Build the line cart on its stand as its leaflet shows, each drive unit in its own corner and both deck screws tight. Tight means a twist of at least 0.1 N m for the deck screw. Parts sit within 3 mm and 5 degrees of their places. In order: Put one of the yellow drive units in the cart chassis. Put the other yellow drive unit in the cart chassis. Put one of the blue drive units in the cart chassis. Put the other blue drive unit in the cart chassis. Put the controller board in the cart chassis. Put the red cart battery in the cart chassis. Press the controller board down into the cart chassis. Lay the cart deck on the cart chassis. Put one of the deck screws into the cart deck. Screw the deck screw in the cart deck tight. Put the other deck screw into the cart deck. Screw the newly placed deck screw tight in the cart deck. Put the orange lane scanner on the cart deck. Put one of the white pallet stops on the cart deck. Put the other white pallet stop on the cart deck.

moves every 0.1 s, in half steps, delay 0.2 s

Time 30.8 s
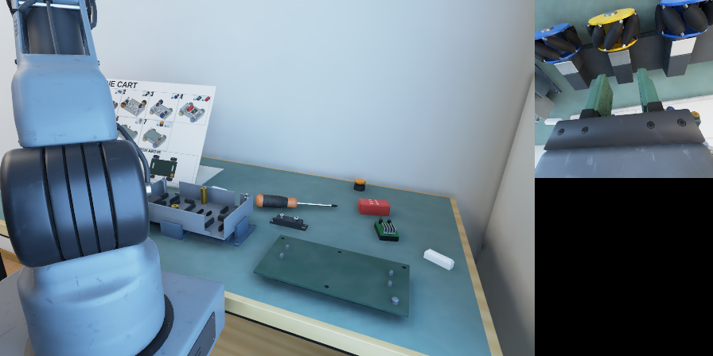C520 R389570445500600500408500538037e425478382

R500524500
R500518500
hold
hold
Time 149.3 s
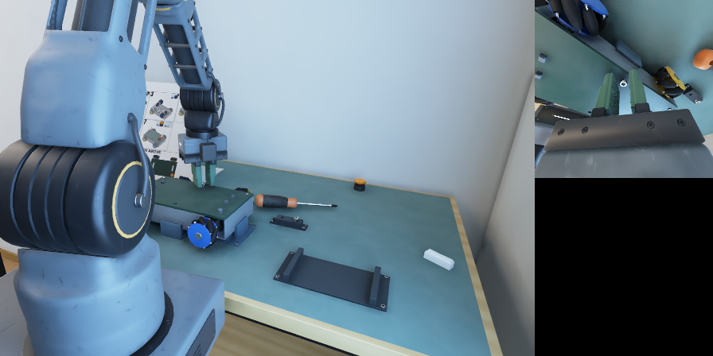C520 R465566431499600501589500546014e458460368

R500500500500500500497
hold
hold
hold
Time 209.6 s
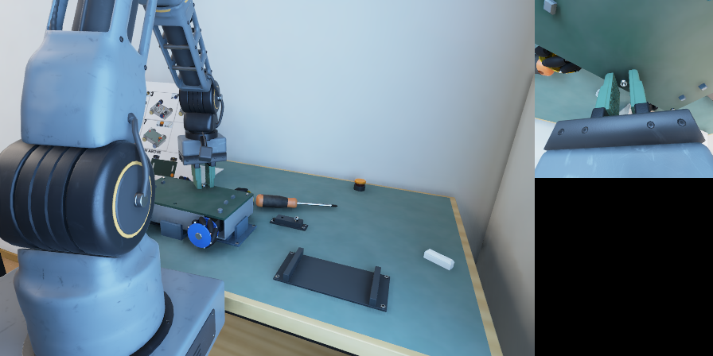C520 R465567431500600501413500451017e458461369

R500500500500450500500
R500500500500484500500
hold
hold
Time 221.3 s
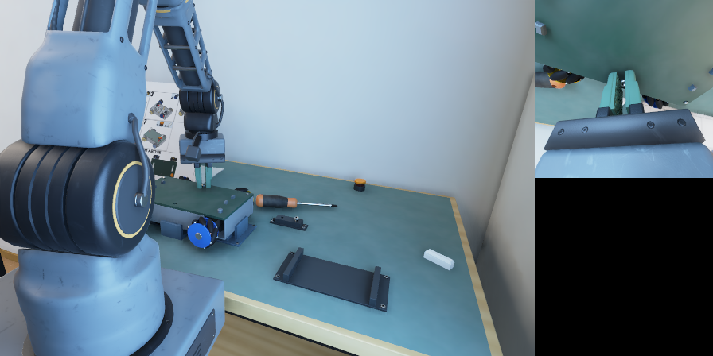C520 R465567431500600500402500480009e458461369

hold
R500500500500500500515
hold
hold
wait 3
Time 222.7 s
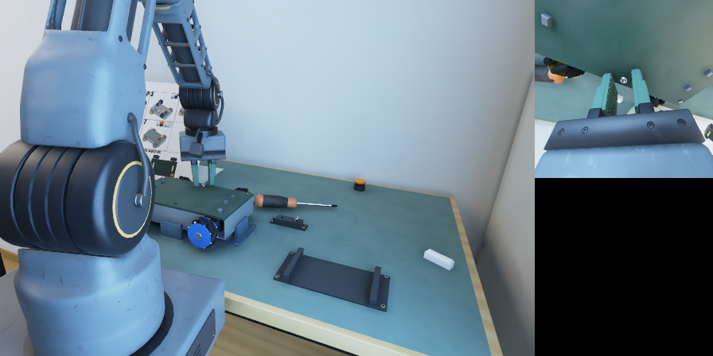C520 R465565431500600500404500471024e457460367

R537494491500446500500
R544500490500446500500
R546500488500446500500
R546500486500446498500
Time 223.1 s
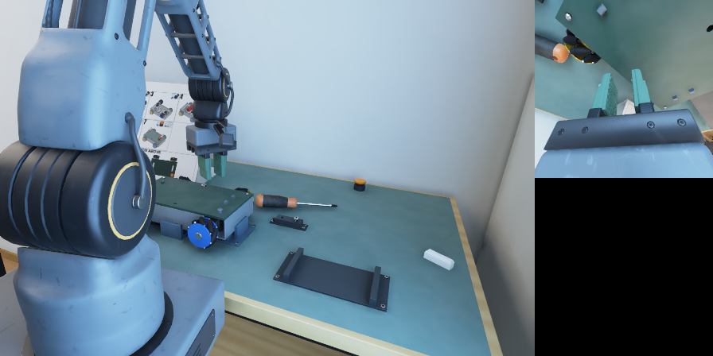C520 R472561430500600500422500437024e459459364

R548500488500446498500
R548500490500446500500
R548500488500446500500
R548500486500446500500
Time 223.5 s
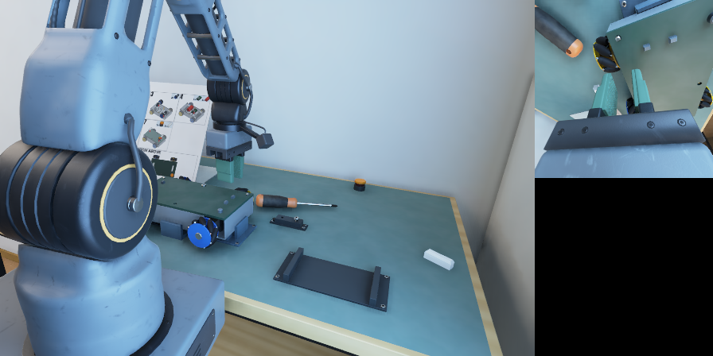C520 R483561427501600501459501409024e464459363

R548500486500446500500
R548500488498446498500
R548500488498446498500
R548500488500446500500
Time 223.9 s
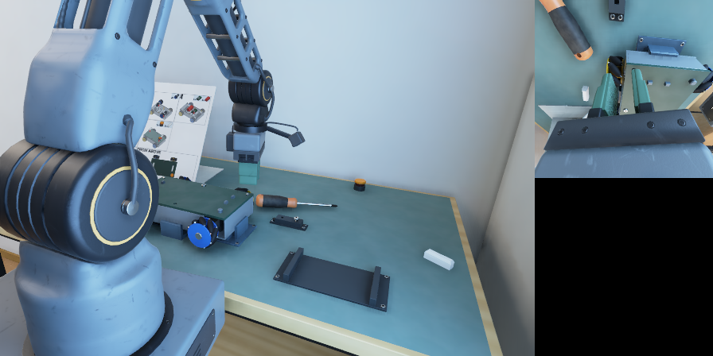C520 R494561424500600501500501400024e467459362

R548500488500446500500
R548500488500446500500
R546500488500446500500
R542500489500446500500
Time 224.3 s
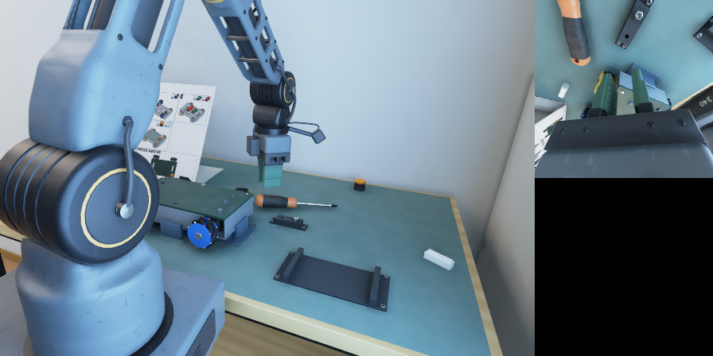C520 R505561421500600501540501408024e472460362

R533504492500446498500
R531518494500446498500
R529534494500448500500
R523542495500452500500
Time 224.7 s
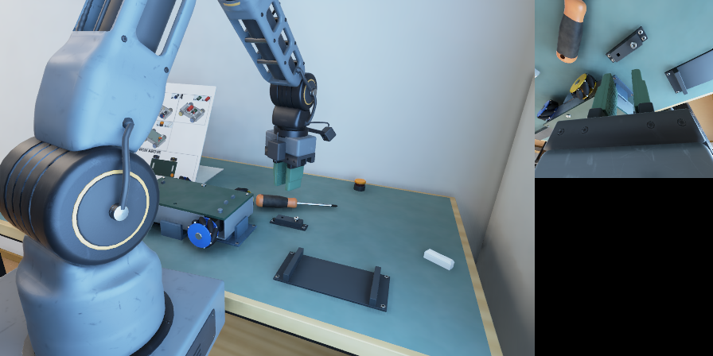C520 R513562419500600501574501433024e476462363

R515544496500458500500
R506542497500476500500
R502536500
R500520500500500498500
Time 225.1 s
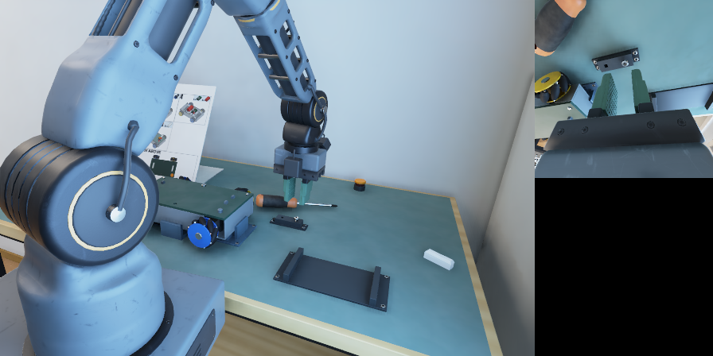C520 R518571418499600501592501461024e480466367

hold
hold
hold
R500504500
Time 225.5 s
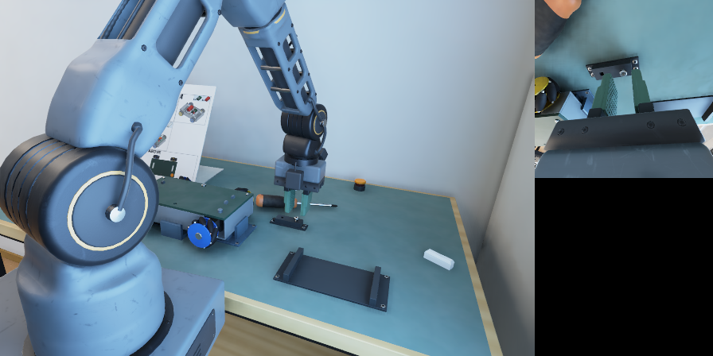C520 R518575418500600501592500462024e481466368

R500508500
R500512502
R500514502
R500514502
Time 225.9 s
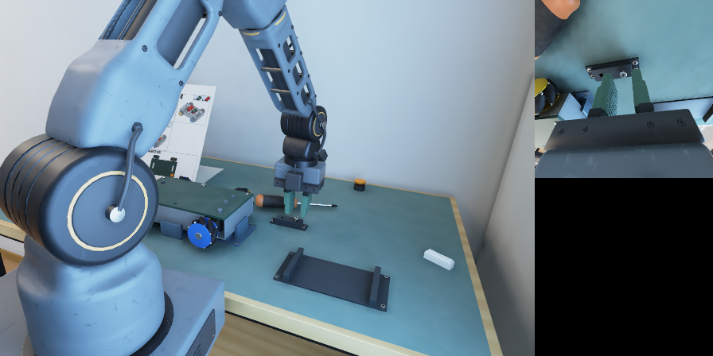C520 R518577418500600501592500462024e482467369

R500514500
R500512500
R500508500
hold
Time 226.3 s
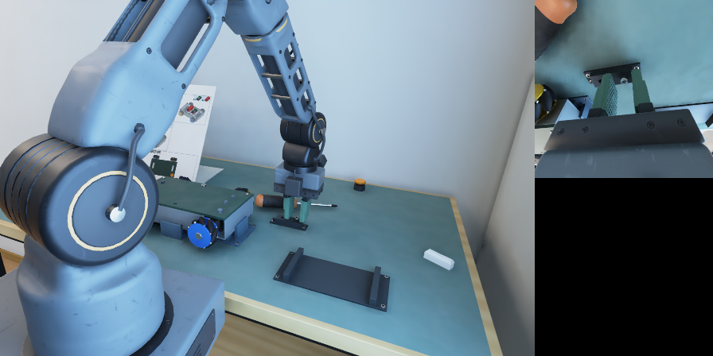C520 R518580418500600501592500462024e483469371

hold
hold
R500500500500500500476
hold
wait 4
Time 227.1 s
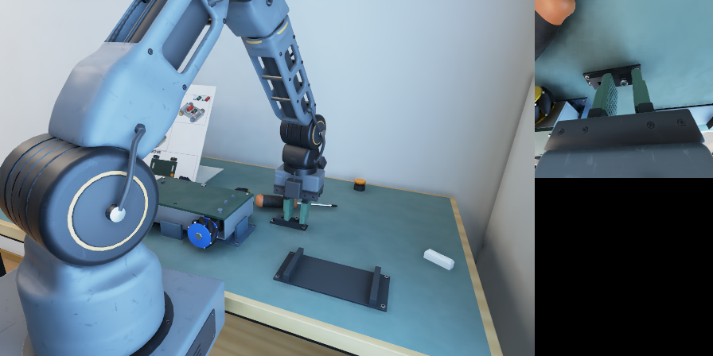C520 R518580418500600501592500462020e483469371

hold
hold
hold
hold
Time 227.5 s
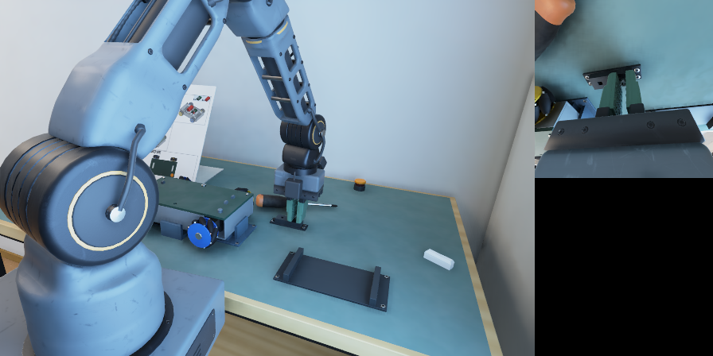C520 R518580418500600501592500462009e483469371

R500494500
R500488500
R498486500
R500488500
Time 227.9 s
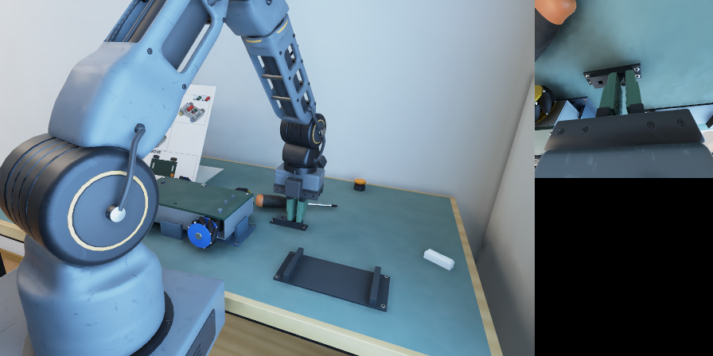C520 R518579418500600501592500462009e482468370

R500488500
R500488500
R500492500
R500496500
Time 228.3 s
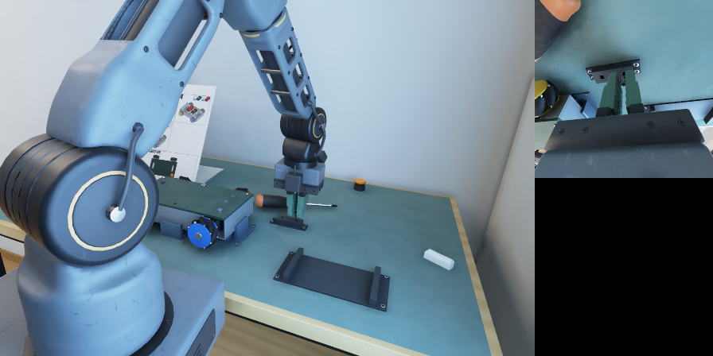C520 R518576418500600501592500462009e481467369

hold
hold
R500484500
R500466500
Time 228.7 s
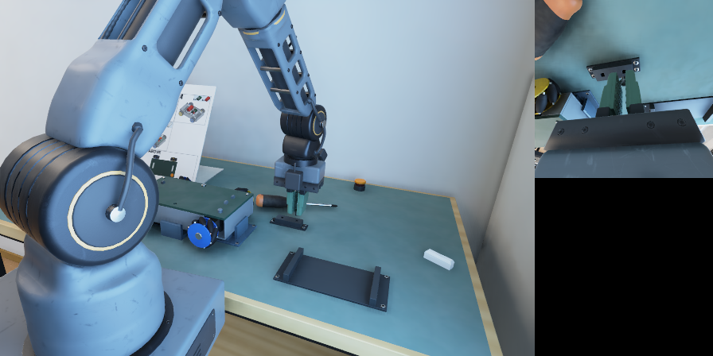C520 R518575418500600501592500462009e481467369

R500448500
R496438499
R478442497
R459454493
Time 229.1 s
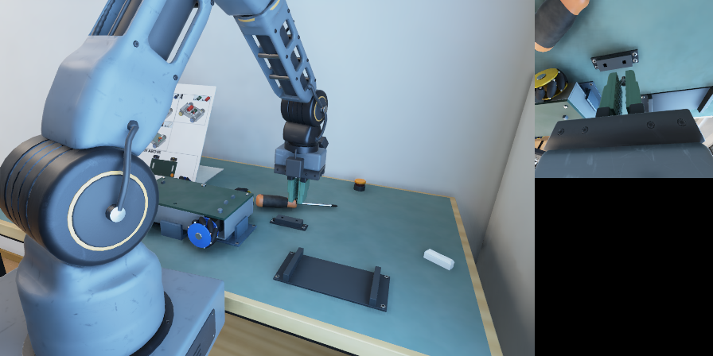C520 R517565418500600501592500462009e478463364

R441474488
R433492487
R431500487
R431500487
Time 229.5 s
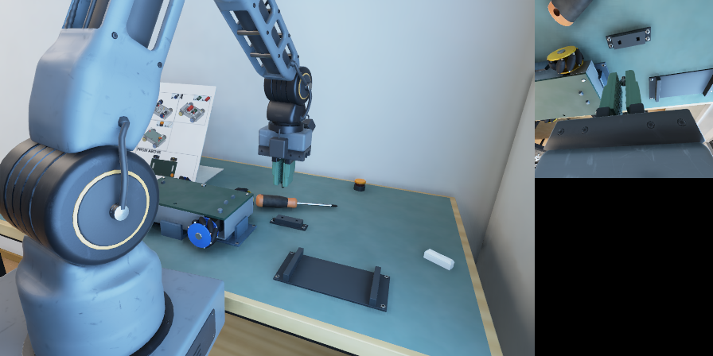C520 R505558416500600501592500462009e470458358

R429498487
R429500487
R429500487
R429500487
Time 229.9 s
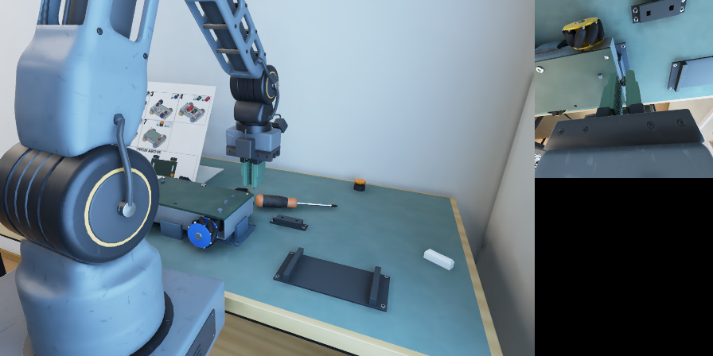C520 R490558413500600501592500462009e463455353

R429500489
R429500489
R429500489
R429500489
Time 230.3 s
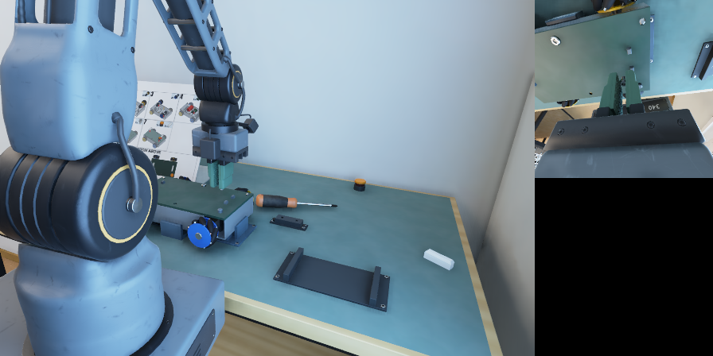C520 R474558410500600501592500462009e458453348

R429502487
R433506487
R453514492
R476522497
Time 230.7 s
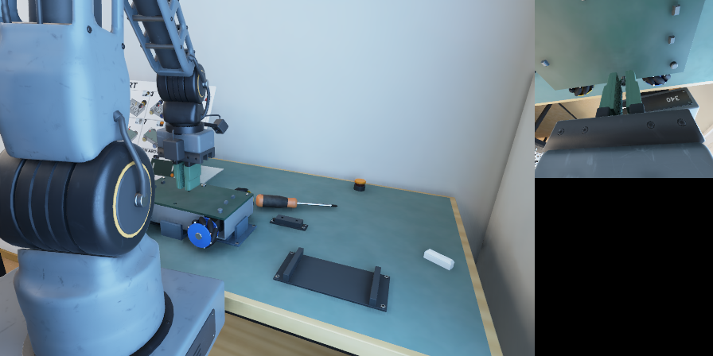C520 R458559407500600501592500462009e454452344

R492516501
hold
R500500500
hold
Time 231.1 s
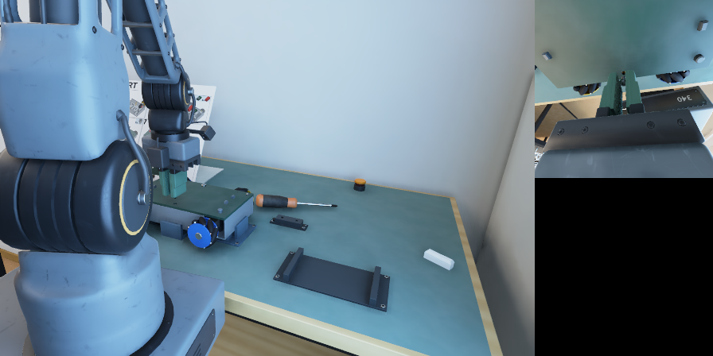C520 R455562407500600501592500462009e454453346

hold
R500506500
R500510500
R500512500
R500512500
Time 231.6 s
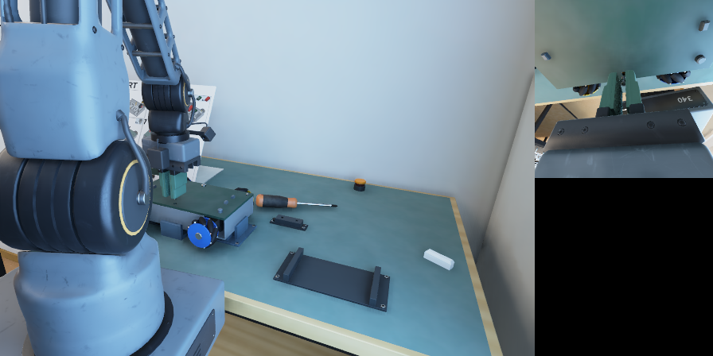C520 R455563407500600501592500462009e454453347

hold
R500502500
hold
hold
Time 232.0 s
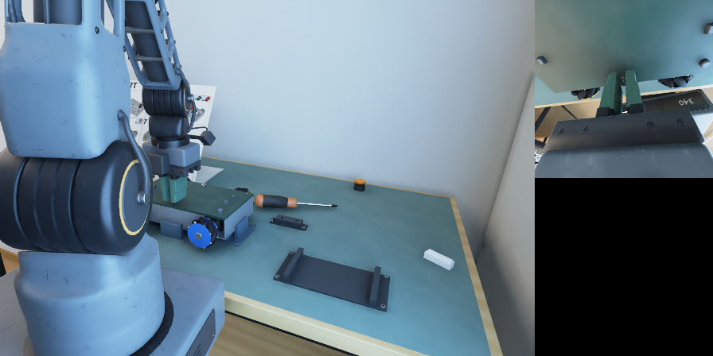C520 R455565407500600501592500462009e454453349

hold
R500502498
hold
R500504500
hold
R500502500
R500502498
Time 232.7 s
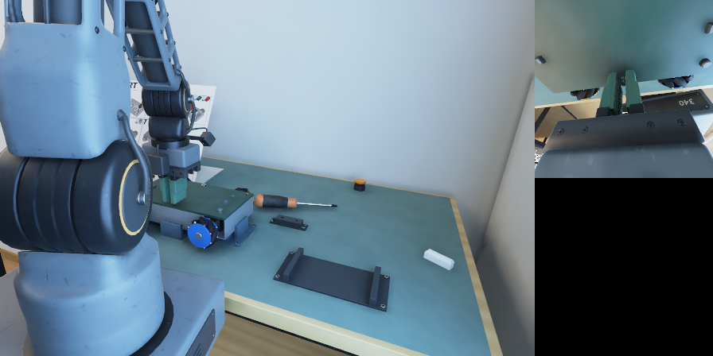C520 R455566407500600501592500462009e454453349

R500504500
R500504500
R500500500
hold
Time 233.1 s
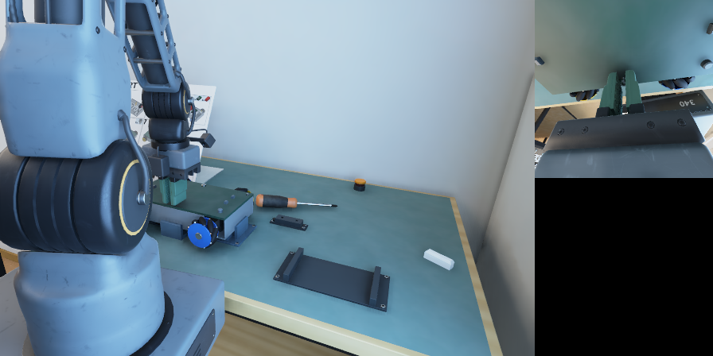C520 R455566407500600501592500462009e454453350

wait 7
R500500500500500500506
hold
hold
hold
hold
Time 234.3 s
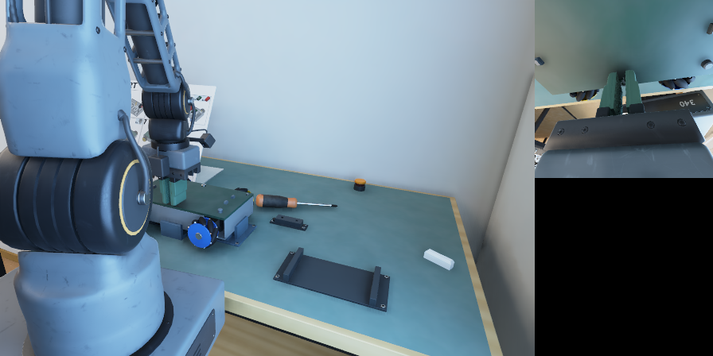C520 R455566407500600501592500462009e454453350

hold
R500500500500506500500
R500500500500518500500
R500500500500528502500
R500500500500530502500
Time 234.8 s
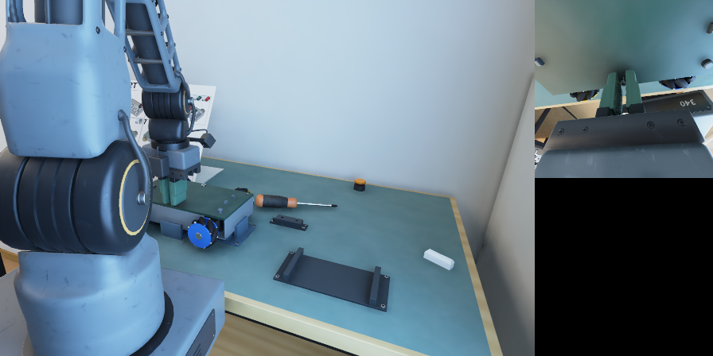C520 R455566407500600501591500458009e454453350

R500500500500530500500
R500500500500530500500
R500500500500530500500
R500500500500530500500
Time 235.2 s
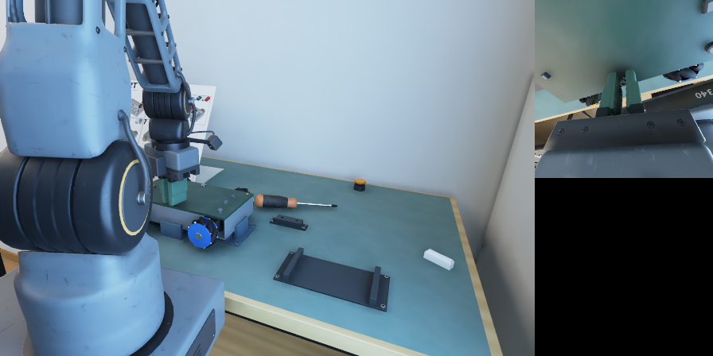C520 R455566407500600501579501439010e454453350

R500500500500530500500
R500500500500530500500
R500500500500530500500
R502500500500530500500
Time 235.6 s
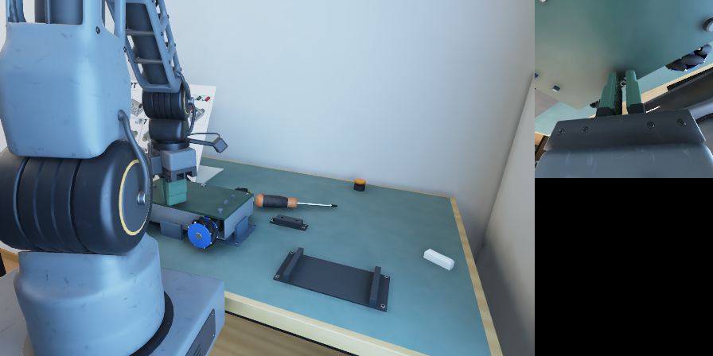C520 R455566407500600501562501422010e454453350

R502500500500530500500
R500500500500530500500
R500500500500530500500
R500500500500530500500
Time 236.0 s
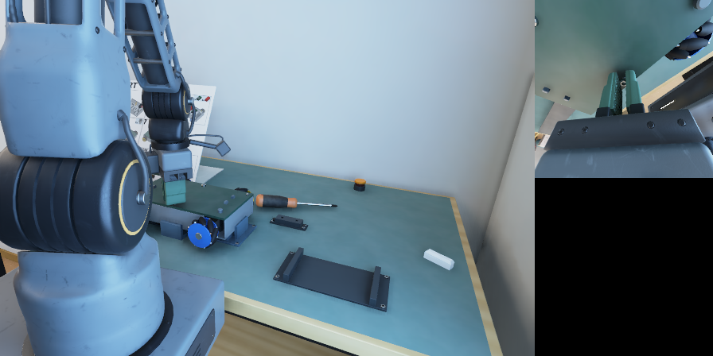C520 R455566407500600501542501409010e454453350

R500500500500530500500
R500500500500528500500
R500500500500522500500
hold
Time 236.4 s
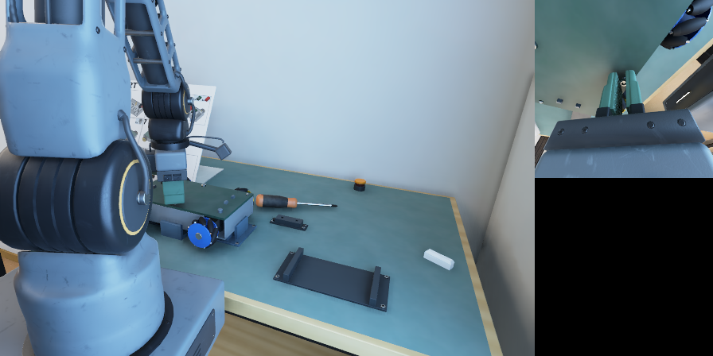C520 R455566407500600501521501402010e454453350

hold
hold
R500500500500516502500
R500500500500546502500
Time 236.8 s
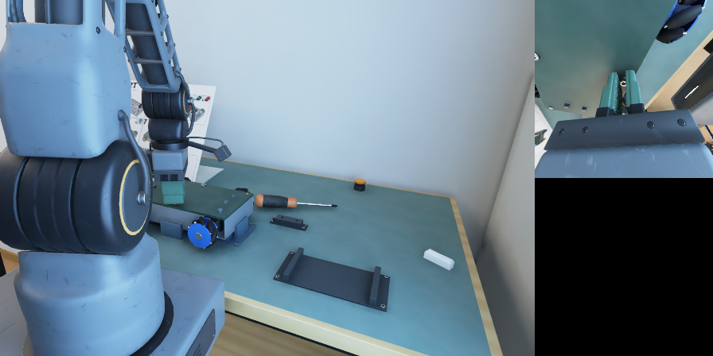C520 R455566407500600501513501401010e454453350

R500500500500564500500
R500500500500568500500
R500500500500570500500
R500500500500570500500
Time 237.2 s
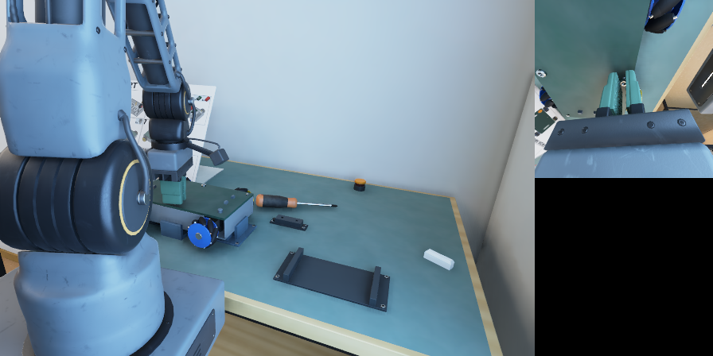C520 R455566407500600501477501403010e454453350

R500500500500570500500
R500500500500570502500
R500500500500570502500
R500500500498554500500
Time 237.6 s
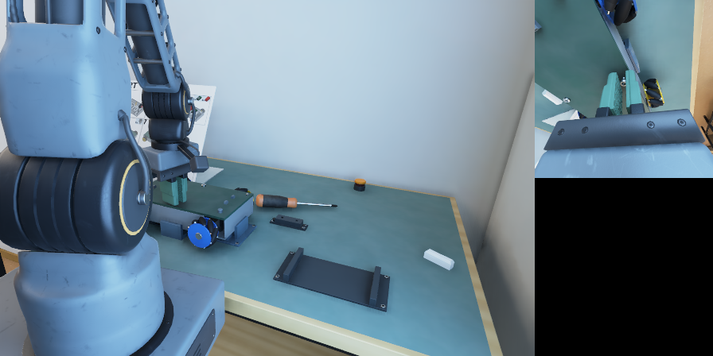C520 R455566407500600501430501428010e454453350

R500500500498526500500
R500500500500506500500
hold
hold
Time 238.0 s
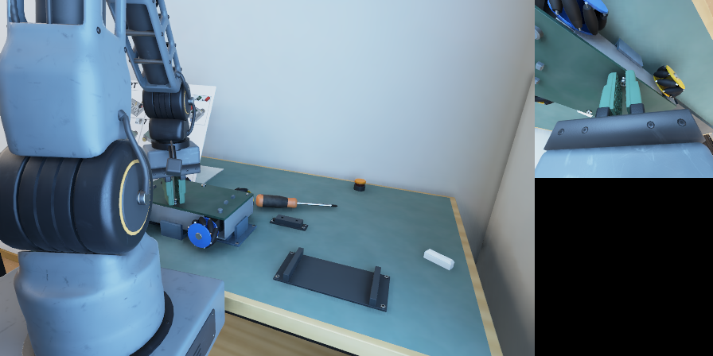C520 R455566407500600500411500454010e454453350

R500500500500500500515
R500500500500500500507
hold
hold
hold
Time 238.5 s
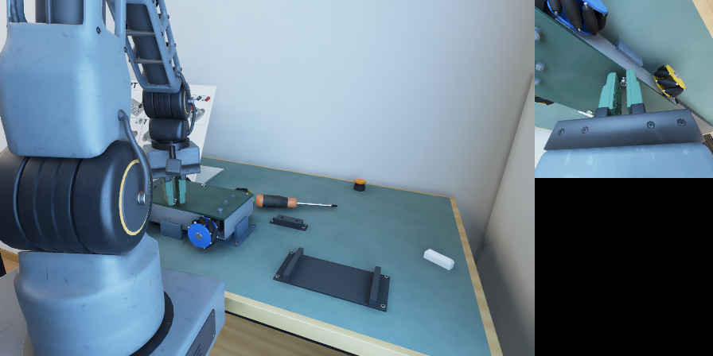C520 R455566407500600500411500454020e454453350

hold
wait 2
R500500500500474500500
R500500500500426500500
R502500500500394500500
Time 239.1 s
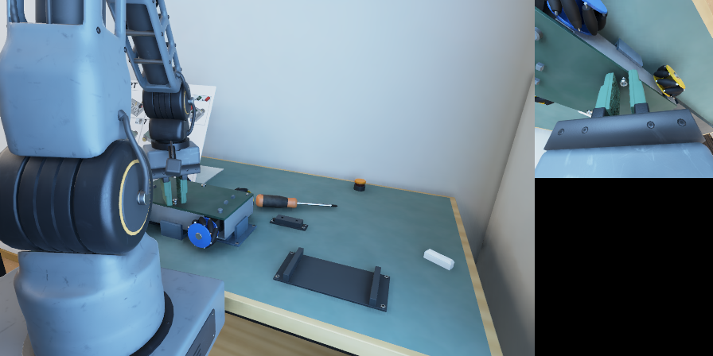C520 R455566407500600500413500451017e454453350

R502500500500386500500
R500500498500384500500
R500500498500384498500
R500500500502384498500
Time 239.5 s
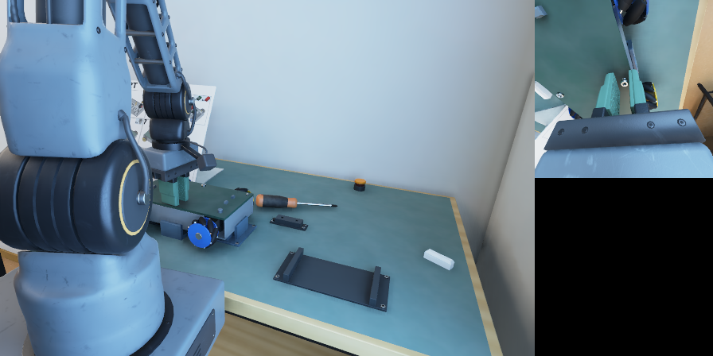C520 R455566407500600500473500404017e454453350

R500500500500382500500
R500500500500382500500
R500500500500384500500
R500500500500384500500
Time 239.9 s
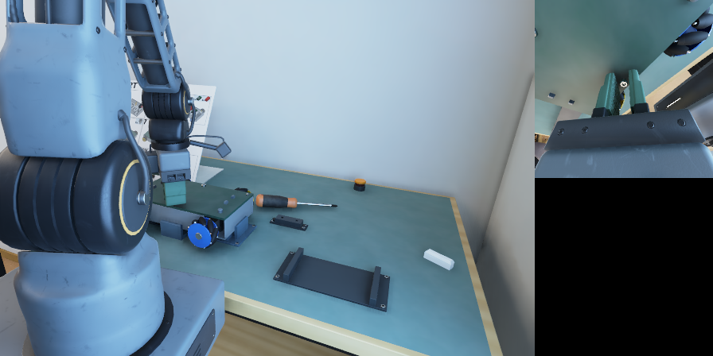C520 R455566407500600501559501419017e454453350

R500500500500384500500
R500500500500382498500
R500500500500382498500
R500498500500410500500
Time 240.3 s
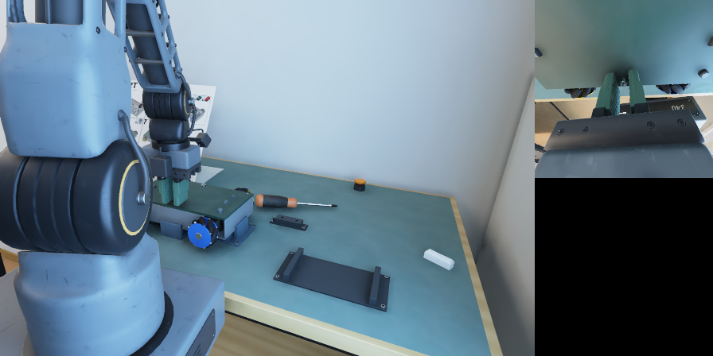C520 R455566407499600501600501495017e454453350

R502500500500458500500
R500500500
R500500500
hold
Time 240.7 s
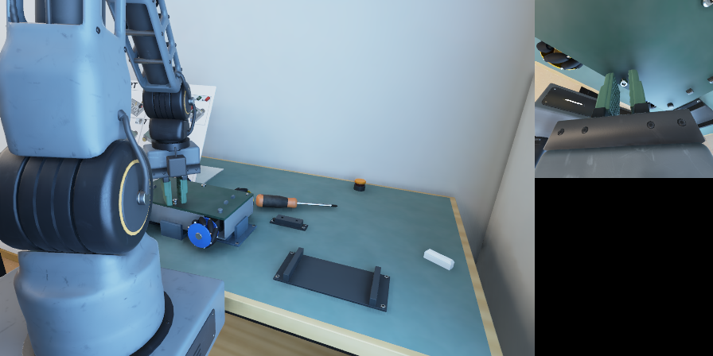C520 R455566407500600501589500546017e454453350

hold
R500500500500500500496
hold
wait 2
R500500500500500500497
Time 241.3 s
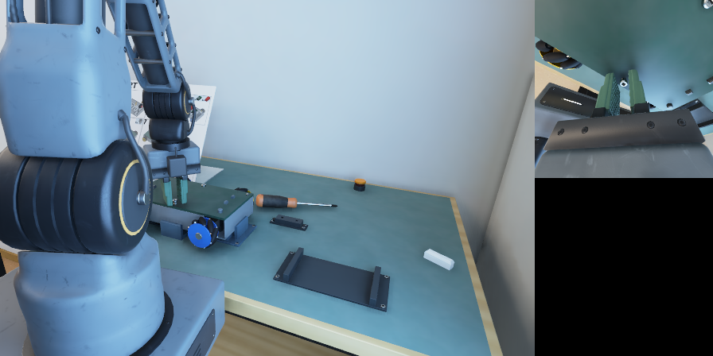C520 R455566407500600501589500546013e454453350

hold
R500500500500500500497
hold
hold
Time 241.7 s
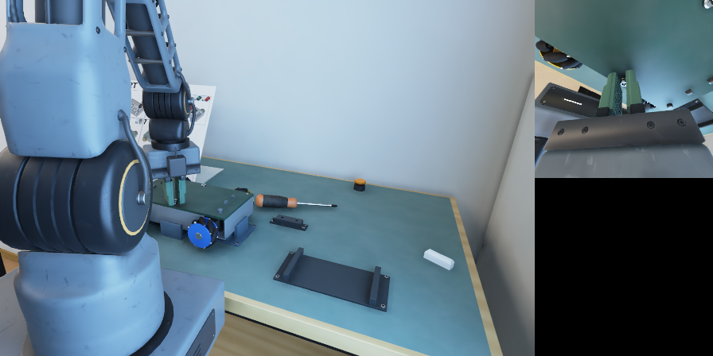C520 R455566407500600501589500546010e454453350

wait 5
R500500500500518500500
R500500500500550500500
R500500500500570500500
R500500500500576502500
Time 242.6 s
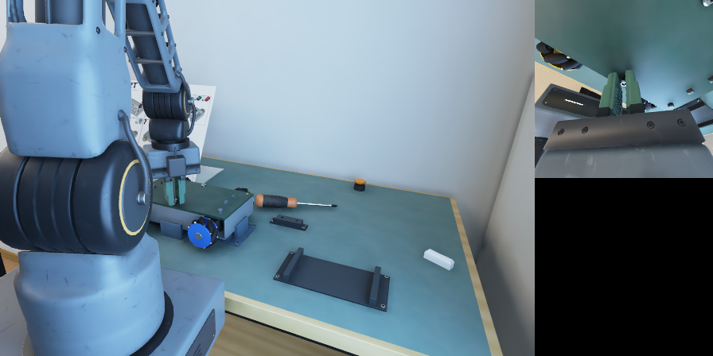C520 R455566407500600501593500536009e454453350

R500500500500578502500
R500500500500578500500
R500500500500578500500
R500500500500578500500
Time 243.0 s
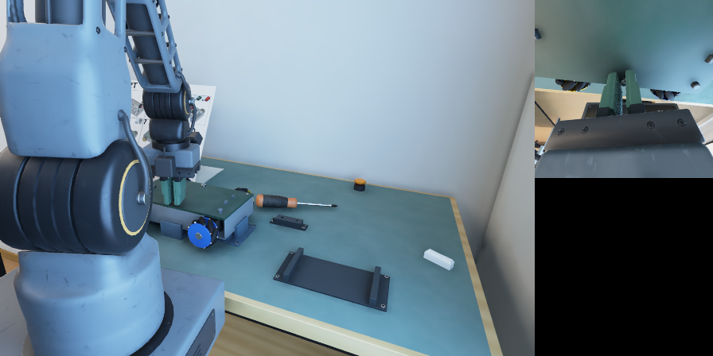C520 R455566407500600501598501478009e454453350

R500500500500578500500
R500500500500578500500
R500500500500578502500
R500500500500576502500
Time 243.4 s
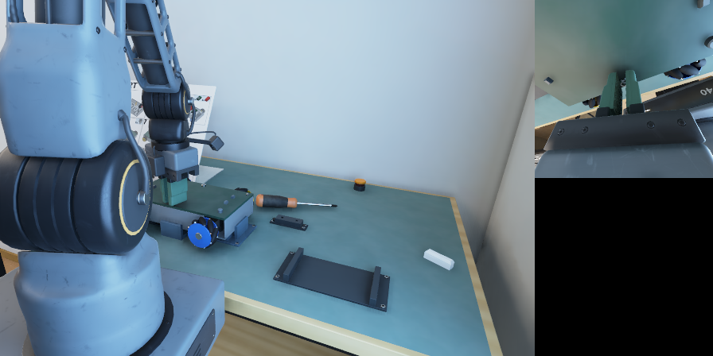C520 R455566407500600501568500427009e454453350

R500500500500576500500
R500500500500578500500
R500500500500578500500
R500500500500578500500
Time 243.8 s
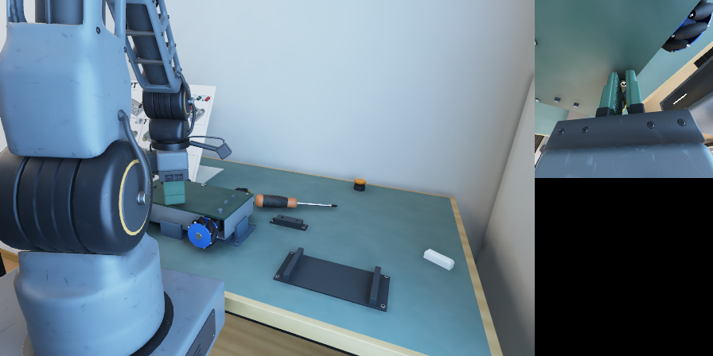C520 R455566407500600501516501401010e454453350

R500500500500578500500
R500500500500578502500
R500500500500576502500
R500500500500576500500
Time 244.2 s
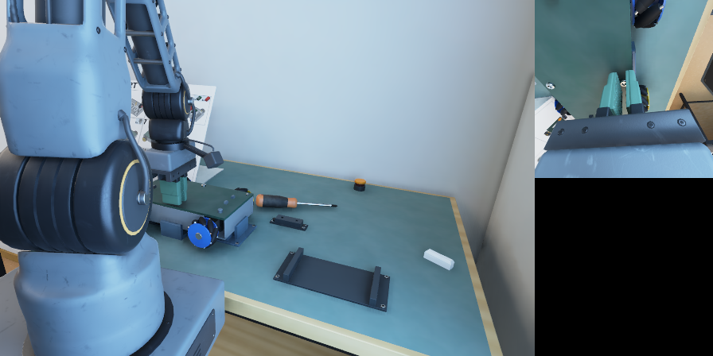C520 R455566407500600500457501410010e454453350

R500500500500578500500
R500500500500560500500
R500500500500528500500
hold
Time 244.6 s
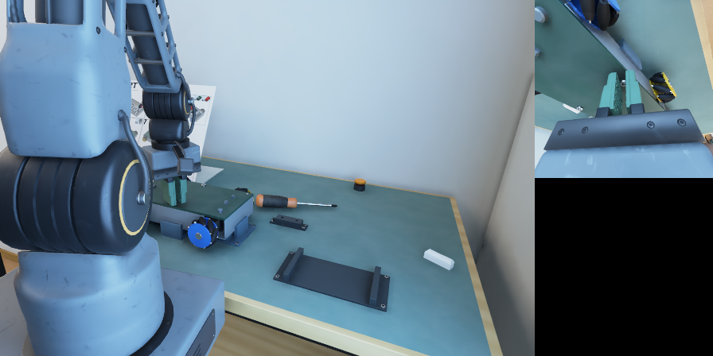C520 R455566407500600501414500448009e454453350

hold
R500500500500500500508
hold
hold
hold
